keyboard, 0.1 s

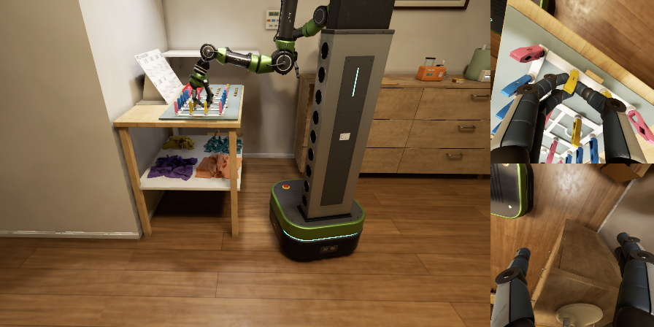R 317 321 1875, 6 100 3, -50 0 86, 126, tips 0 -75 146, 12 74 147, -12 74 147. L -199 357 1259, 14 99 4, -89 15 -43, 0, tips 0 9 144, 12 -13 147, -12 -3 145. Base. Camera 1188, 0 48 88, 100 0 0

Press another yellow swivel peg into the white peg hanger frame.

L> r1 thumb 0 4 1 index 0 -5 2 middle 0 -2 1
